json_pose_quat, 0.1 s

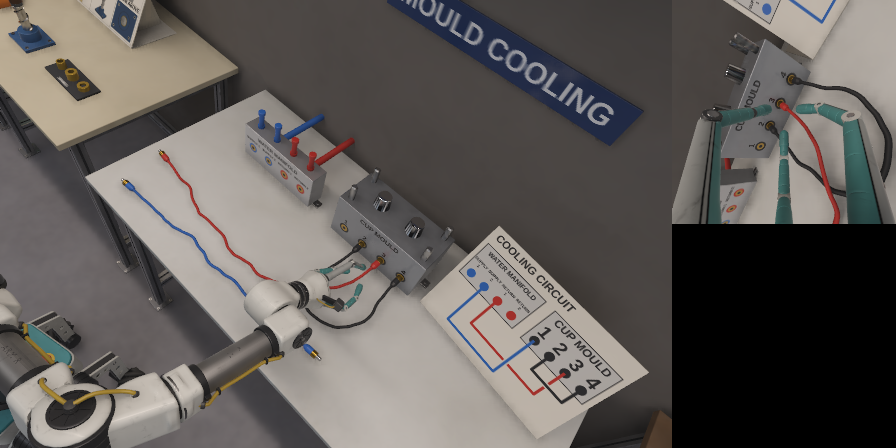R 602 -767 113, 81 -35 -46, -42 18 -89, 43, tips 0 -28 199, 24 14 199, -25 14 199. Base. Camera 62 -832 1030, 57 16 -81, 49 -85 18
{"arm": {"position": [0.602, -0.767, 0.113], "rotation": [0.284, -0.469, 0.714, -0.435], "gripper": 0.043, "thumb": [0.000, -0.028, 0.199], "index": [0.024, 0.014, 0.199], "middle": [-0.025, 0.014, 0.199]}, "base": [0.000, 0.000, 0.000]}

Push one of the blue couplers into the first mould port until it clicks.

{"arm": {"position": [0.584, -0.760, 0.121], "rotation": [0.256, -0.426, 0.746, -0.444], "gripper": 0.044, "middle": [-0.025, 0.015, 0.199]}}
